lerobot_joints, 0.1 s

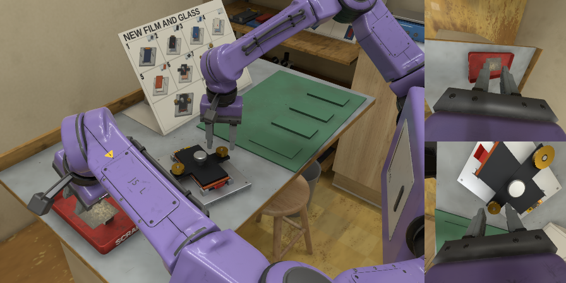R joints 138 19 44 94 -20 -82 148, 511 -108 76, 0 0 -100, 98 21 0, 44. L joints 118 43 72 77 -53 -78 -59, 672 236 159, 46 -20 -86, 79 -34 50, 26. Torso joints 680. Base. Camera 287 637 654, 25 -76 -59, -95 -31 0
{"right_j1.pos": 137.5, "right_j2.pos": 19.4, "right_j3.pos": 43.9, "right_j4.pos": 93.6, "right_j5.pos": -20.5, "right_j6.pos": -81.8, "right_j7.pos": 147.7, "right_grip.pos": 46, "left_j1.pos": 118.1, "left_j2.pos": 43.4, "left_j3.pos": 71.7, "left_j4.pos": 76.7, "left_j5.pos": -52.9, "left_j6.pos": -78.3, "left_j7.pos": -59.4, "left_grip.pos": 28, "t1.pos": 679.9, "forward.pos": 0.0, "left.pos": 0.0, "turn_left.pos": 0.0}

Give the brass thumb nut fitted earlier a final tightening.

{"right_j1.pos": 132.8, "right_j2.pos": 19.2, "right_j3.pos": 51.1, "right_j4.pos": 87.0, "right_j5.pos": -20.5, "right_j6.pos": -90.0, "right_j7.pos": 130.7, "right_grip.pos": 46, "left_j1.pos": 117.9, "left_j2.pos": 43.3, "left_j3.pos": 71.7, "left_j4.pos": 76.5, "left_j5.pos": -53.0, "left_j6.pos": -78.2, "left_j7.pos": -59.5, "left_grip.pos": 28, "t1.pos": 680.6, "forward.pos": 0.0, "left.pos": 0.0, "turn_left.pos": 0.0}
